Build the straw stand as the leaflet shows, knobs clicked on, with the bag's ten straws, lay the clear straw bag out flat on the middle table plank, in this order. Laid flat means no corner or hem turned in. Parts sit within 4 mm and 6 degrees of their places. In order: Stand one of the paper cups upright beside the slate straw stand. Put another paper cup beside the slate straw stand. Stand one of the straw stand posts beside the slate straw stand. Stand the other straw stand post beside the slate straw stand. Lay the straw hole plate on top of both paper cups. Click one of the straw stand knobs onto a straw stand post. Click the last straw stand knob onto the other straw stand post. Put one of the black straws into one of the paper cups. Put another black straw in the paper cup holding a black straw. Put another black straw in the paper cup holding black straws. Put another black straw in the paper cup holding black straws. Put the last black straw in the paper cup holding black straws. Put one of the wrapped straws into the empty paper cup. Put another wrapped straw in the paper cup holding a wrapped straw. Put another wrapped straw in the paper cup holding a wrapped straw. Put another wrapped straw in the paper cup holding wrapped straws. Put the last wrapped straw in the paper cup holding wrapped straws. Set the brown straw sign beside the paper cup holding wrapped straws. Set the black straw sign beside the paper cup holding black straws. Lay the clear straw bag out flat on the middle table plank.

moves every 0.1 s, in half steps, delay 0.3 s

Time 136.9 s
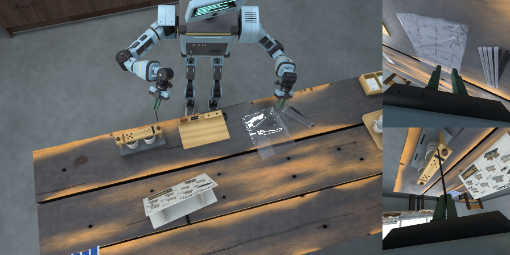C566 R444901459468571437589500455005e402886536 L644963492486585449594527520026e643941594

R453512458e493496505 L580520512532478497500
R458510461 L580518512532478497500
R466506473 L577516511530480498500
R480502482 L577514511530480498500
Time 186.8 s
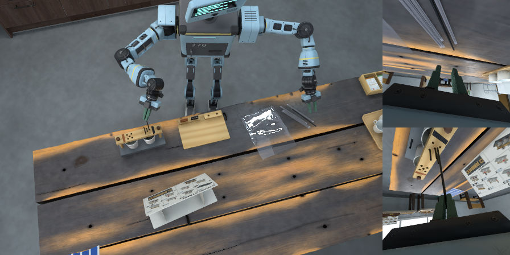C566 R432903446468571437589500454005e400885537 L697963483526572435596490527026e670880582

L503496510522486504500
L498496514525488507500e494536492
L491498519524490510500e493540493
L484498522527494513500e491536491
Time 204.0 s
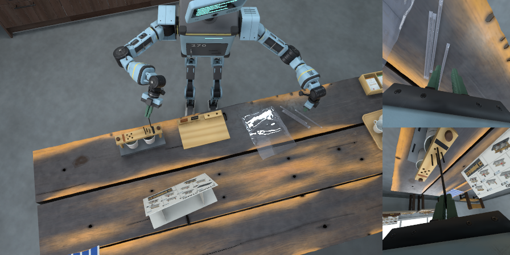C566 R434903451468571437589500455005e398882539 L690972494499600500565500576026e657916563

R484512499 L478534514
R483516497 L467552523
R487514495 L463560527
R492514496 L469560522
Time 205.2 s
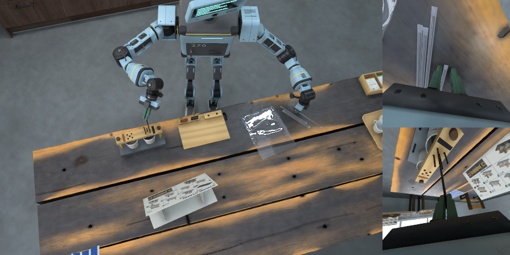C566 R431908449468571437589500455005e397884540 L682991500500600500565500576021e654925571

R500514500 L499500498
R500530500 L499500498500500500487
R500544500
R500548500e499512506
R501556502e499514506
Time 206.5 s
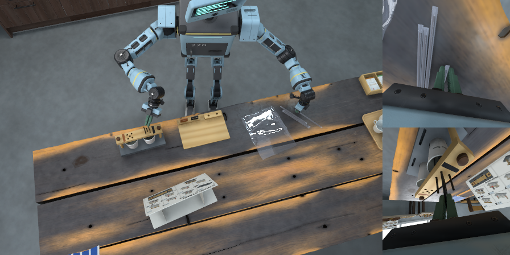C566 R431934450468571437589500455005e397893542 L682991500500600500565500576009e654924571

hold
hold
hold
R500500500
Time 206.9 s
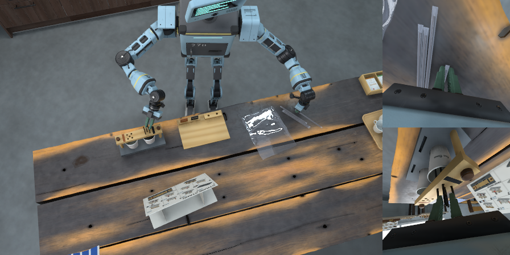C566 R431942450468571437589500455010e398897543 L682991500500600500565500576009e654924571

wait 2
L500488500
L500474500
L500464500
L500466500
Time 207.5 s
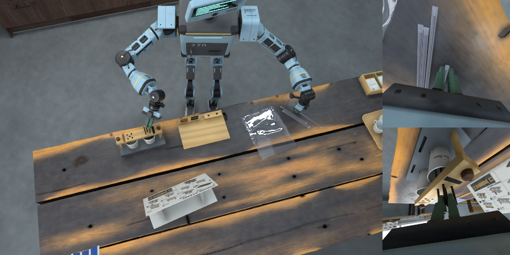C566 R431942450468571437589500455010e398897543 L682991500500600500565500576009e654924571

L500474500
L500486500
L500492500
L500496500
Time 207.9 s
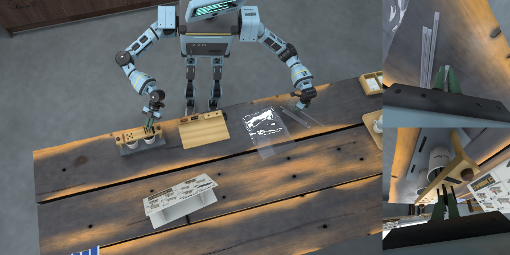C566 R431942450468571437589500455010e398897543 L682984500500600500565500576009e656922572

hold
hold
R507486510500494500500 L488496497494502499500
R516472523500486500522 L470492492488508497500
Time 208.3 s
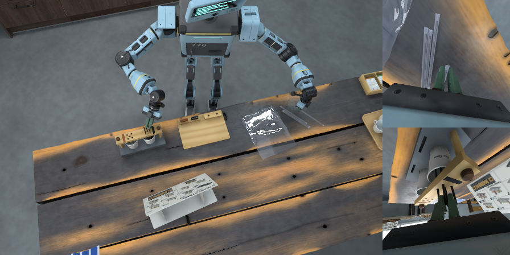C566 R431942450468571437589500455010e398897543 L682982500500600500565500576009e657922572

R536456536500478500500 L449486490479514495500
R557448542502470499500 L432482487472516495500
R579450535500464500500e491476504 L424480483469518495500
R593458524500464500500e503480488 L421480483469520495500
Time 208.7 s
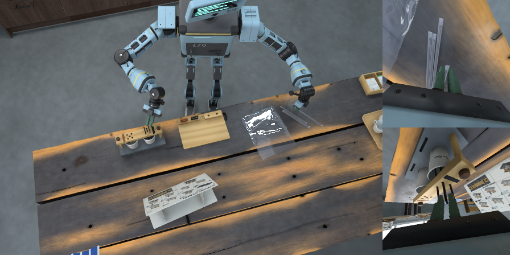C566 R433937453472571435592500461020e396895544 L677981498502600494568503573009e657922575

R603464520502464499500e515488477 L420478484469520495500
R604464519502464499500e519492472 L420476484469520495500
R604466519500464500500e524492468 L421478485469520495500
R604468519500464500500e527492466 L421478485469520495500
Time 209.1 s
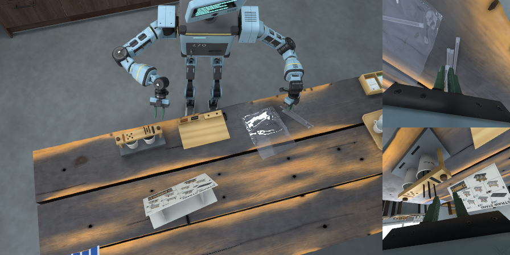C566 R451927460490571430599500486032e394891545 L661977495503596471578515561009e657925587

R604462519499464498500e532488465 L421474483468520493500
R603466520502466499500e534488461 L421478485468520493500
R603464520502466499500e538486460 L419476487469520495500
R604466521500464500500e542486460 L416478486469520495500
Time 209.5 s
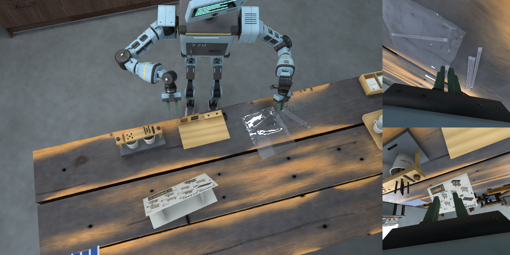C566 R474920464509571430599501513032e399889539 L644971492502586450587524544009e653929595

R604464521499464498500e544484461 L418474485468520493500
R602466523502464499500 L417476488469520495500
R602462523500464500500 L419474487468520496500
R602464523500464500500 L420476488468520493500
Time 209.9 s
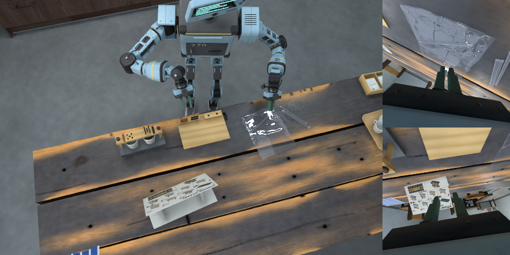C566 R496912469526571434593501538032e408886530 L626966489497573431593527525009e648935600

R602466523500466497500 L419474489468520493500
R602466523500466497500e560478467 L417472488469520495500
R602464523500464500500 L416474489469520495500
R601464524500464500500 L417474491468520493500
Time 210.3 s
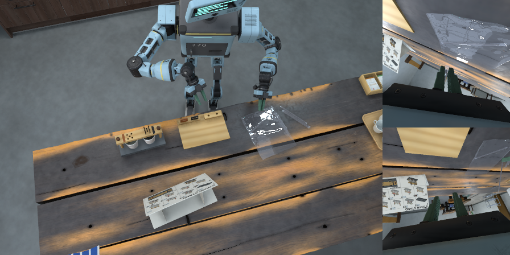C566 R518904474543571444579500561032e419883522 L609960486489555417596526504009e641941604

R598464523499466498500 L418474492468520493500
R591468524499468498500 L417472491469520495500
R573474519500474500500 L417472491469520495500
R554482513500482500500 L417474493469520495500
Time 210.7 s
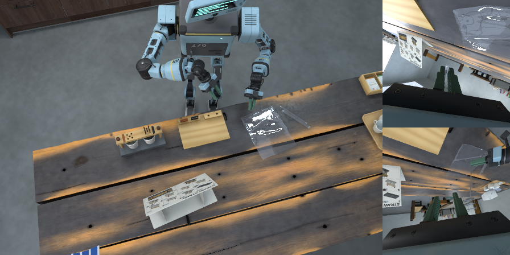C566 R540897479556571457561500579032e433878515 L591954484478535409597520484009e633947604

R532488507499488498500 L419476494469520495500
R515492504 L422476494469518495500
R506496501502498499500 L438480495477516495500
R504498502 L454486498483512497500
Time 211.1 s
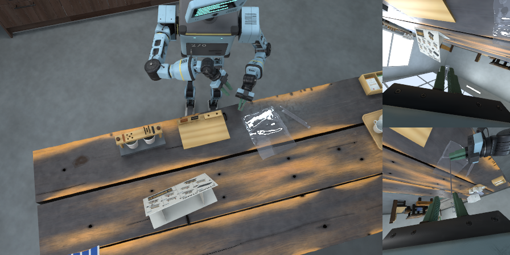C566 R555892483562571467546500589032e446876511 L573948482466515407594510467009e626952602

R503500500500498500500 L474492499489508498500
L484496499
L493498500497502500500
L497498500
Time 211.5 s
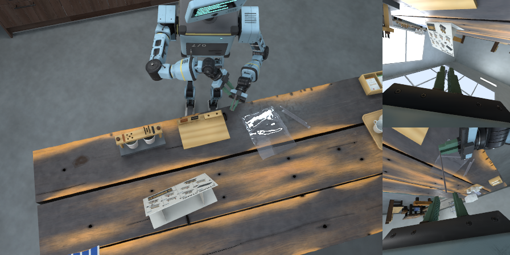C566 R556891484563571469544500590032e448876511 L561944481457501410590501457009e622954598

hold
hold
hold
R508510497500500500488
R519520492e513502498
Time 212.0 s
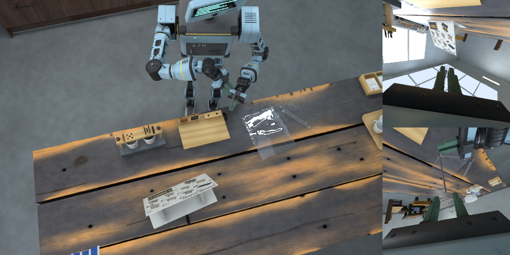C566 R556891483564571469544500590032e448876511 L559944481455500411589500455009e621955597

R526530489
R527530486
R523528488
R517518490
R509510496
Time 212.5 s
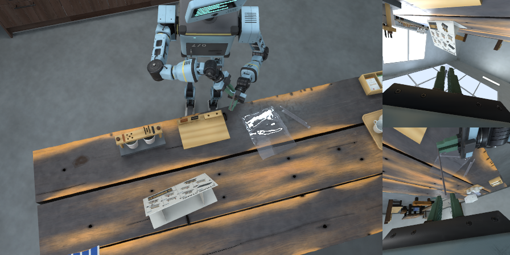C566 R559895482563571469544500590020e451877511 L559944481455500411589500455009e621955597

hold
hold
R500500500500500500480
hold
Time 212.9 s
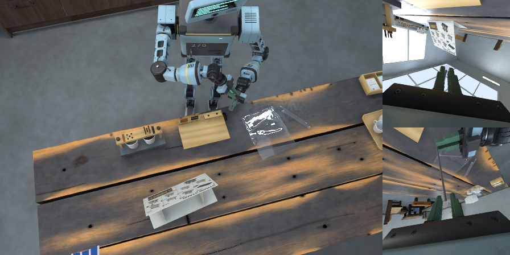C566 R563899480564571469544500590020e454879510 L559944481455500411589500455009e621955597

hold
hold
hold
hold
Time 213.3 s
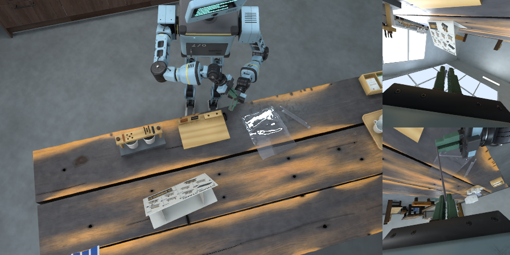C566 R563899480564571469544500590005e454879510 L559944481455500411589500455009e621955597

L500500500500500500517
hold
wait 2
R489500498500504500500 L503500508
R471498494500510500500 L510500520
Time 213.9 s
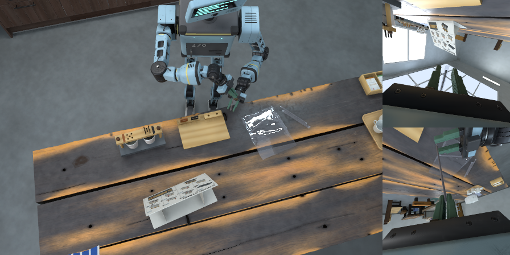C566 R563899480564571469544500590005e454879510 L559944481455500411589500455026e622955597

R442498488500518500500 L518502532506498501500
R414496483500528500500 L523504535511492502500
R394496480500534500500 L536508526518488504500
R388496477501536502500e420490523 L552514514526484506500
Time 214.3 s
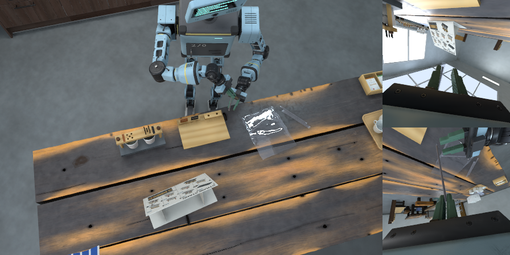C566 R559899479562571466548500588005e452879511 L561944484455500410590500455026e622954599

R388496477501536502500e423488526 L565518505529482506500
R390496478501536502500e427492528 L571520503529480506500
R389498479501536502500e431498530 L572524505531480505500
R389494479498534501500e434496532 L572520505532480507500
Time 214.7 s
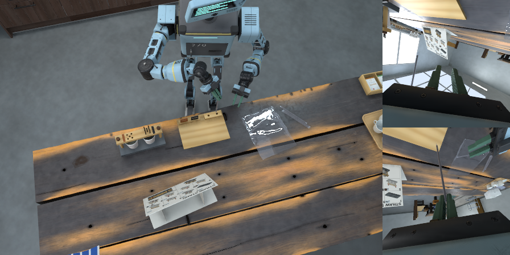C566 R539898475553571453566500575005e436879514 L568946489462511408593508463026e623952607

R389496479498536501500e437496535 L572520505532480507500
R389498479501536502500e441496538 L572522505531480505500
R387492480500536500500 L574518504531480505500
R387496480500536500500 L572522505532480507500e531484485
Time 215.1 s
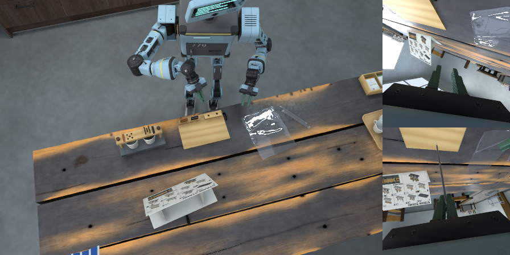C566 R515897470539571441583500555005e421877521 L584950490475531408596519480026e627949610

R386496481501536502500 L571520506531478505500e533484481
R386496481501536502500 L572520508531478505500e530484481
R386496481500536500500 L572520508532480507500
R386496481498536501500 L573520509532480507500
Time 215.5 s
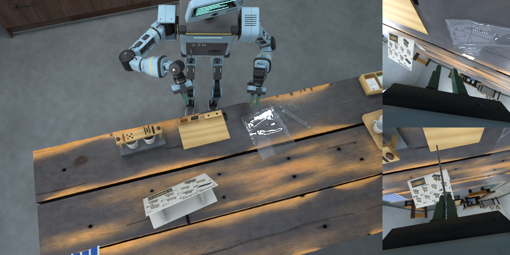C566 R488896465520571432596500528005e409877529 L601955491487553416596527502026e634946608

R387496483500536503500e467496536 L572520508531480505500
R387496483501536502500e470490537 L570520509531480505500
R387496483500536500500 L571518510532480507500
R387496483500536500500 L571516510532480507500
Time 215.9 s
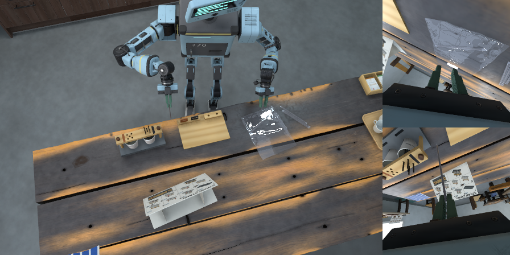C566 R463895461501571429600500502005e399877538 L617960493496570429593529523026e640942604

R388498484500536500500 L570520512532480507500
R388496482498536501500 L569518510531480505500
R396498479500532503500 L569516510531480505500
R414502473501524502500 L569516510531480505500
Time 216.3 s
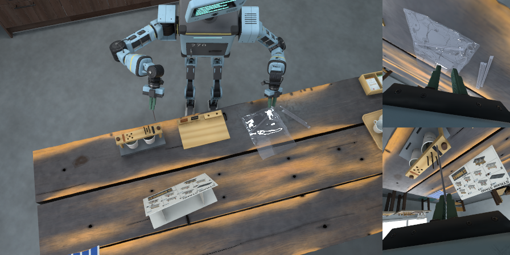C566 R439894458483571432597500475005e394876545 L632964495501585447587525543026e646937598

R428506468500514500500e498496501 L570516512532482507500
R436508462 L570516512532480507500
R441508459 L565516512529480506500
R446510455 L565514512528482505500
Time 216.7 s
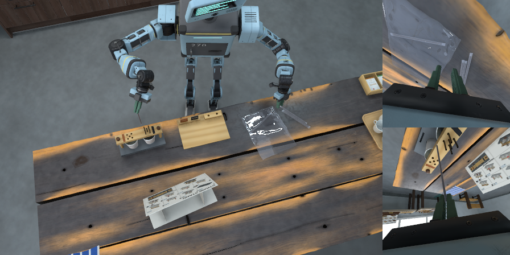C566 R418895452469571437590500456005e392877547 L647968497503595468578517560026e651933591

R451512456 L557512511526484506500
R456510460 L542510507521488505500
R465508468 L528506505514492502500
R476504480 L518504504507494500500
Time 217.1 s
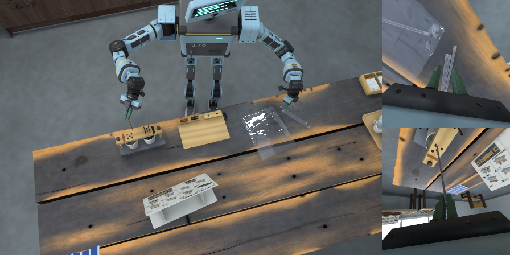C566 R405897443468571437589500455005e392877547 L661971500501600490569506573026e654928582

R489502491
R495502496 L503500500502500499500
L503500500
R499500498
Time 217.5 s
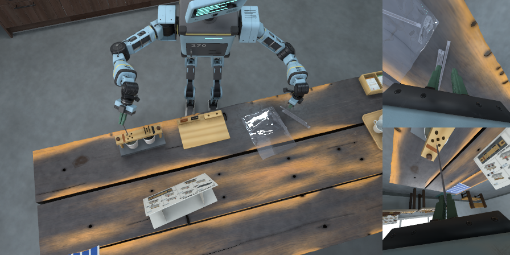C566 R399898437468571437589500455005e394878544 L666972501500600499564501577026e655926577

hold
hold
hold
hold
R504504492 L487514507500500500495
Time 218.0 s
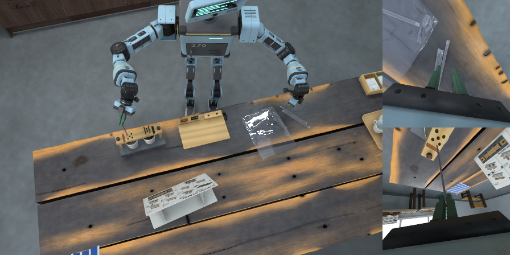C566 R398898437468571437589500455005e394878543 L667972501500600500564500577026e655926577

R506510484 L474532516
R504512482 L460552526
R502510489 L452562529500500500505
R499506496 L461560525
R499504498 L479546515
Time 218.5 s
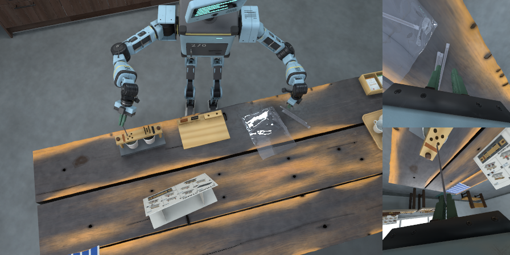C566 R399899435468571437589500455005e396878542 L664976503500600500564500577026e654927579

L492534506
L498524501
L499512498
L500504500
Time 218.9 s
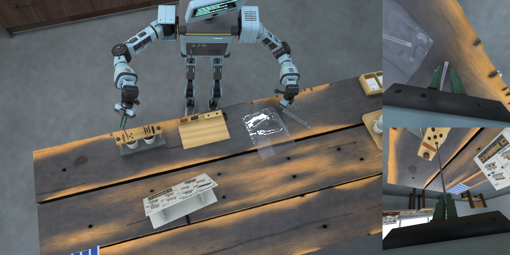C566 R399901434468571437589500455005e396879541 L657987508500600500564500577021e651933585

L500502500
hold
hold
hold
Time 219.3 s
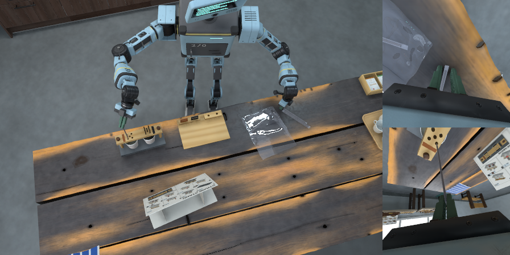C566 R399901433468571437589500455005e396879541 L656991508500600500564500577021e650934585

R498502497
R497506495 L499500498500500500487
R497508495
R498506497 L500500500
R498506497
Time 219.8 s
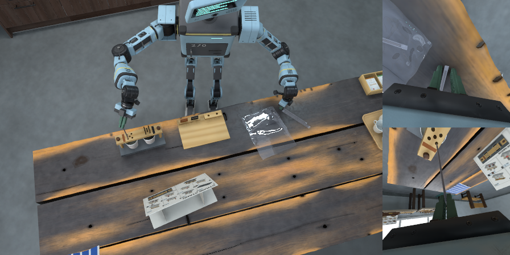C566 R399901433468571437589500455005e397879541 L656991508500600500564500577021e650934585

R498508497 L500500500500500500497
R499510498 L500500500
R500514503
hold
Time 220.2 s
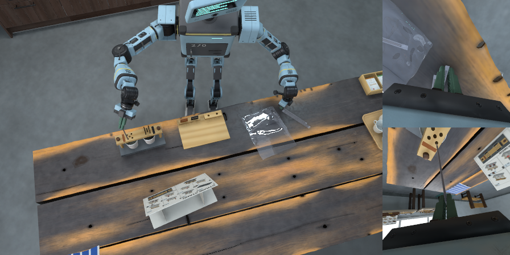C566 R398902432468571437589500455005e397880540 L656991508500600500564500577009e650934584

R500516503
hold
hold
hold
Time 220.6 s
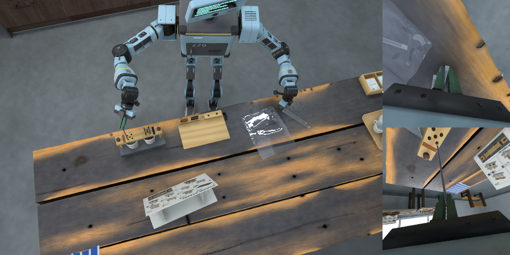C566 R399902432468570436589500455005e397880541 L656991508500600500564500577009e650934584

R496504501 L499486498
R497496502e502488499 L499472498
R496490505 L499464498
R494484509 L500466500
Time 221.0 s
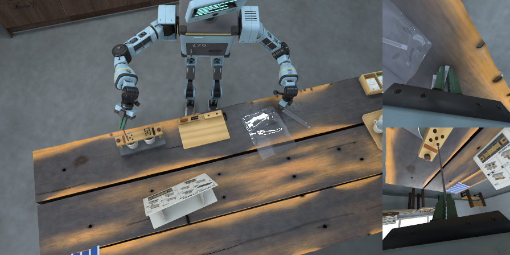C566 R399902432468570436589499455005e396880541 L656991508500600500564500577009e650934585

R495486513 L500476500
R495488513 L500484500
L500492500
R498498504
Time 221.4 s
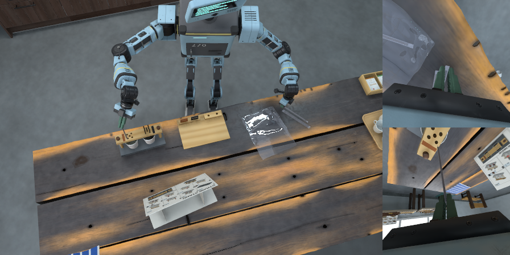C566 R398901433468571437589500455005e396878541 L656985507500600500564500577009e651932585

hold
L500500500
hold
hold
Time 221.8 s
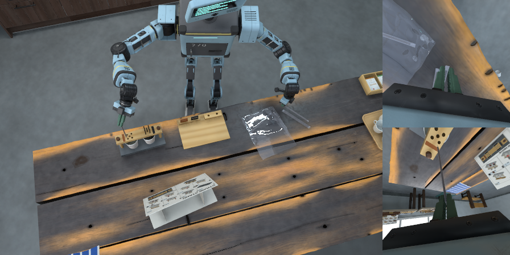C566 R397899435468571437589500455005e395878543 L656982508500600500564500577009e652931585

hold
hold
R508506497
R513510498
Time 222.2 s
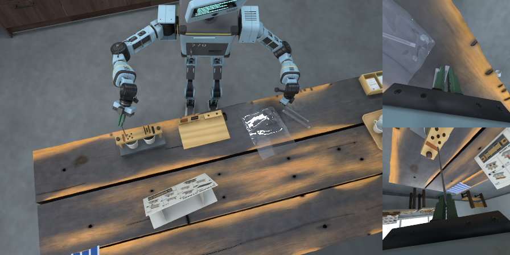C566 R397899436468571437589500455005e395878543 L656982508500600500564500577009e652931585

R512510496
R505508497
R500506497
R499504498
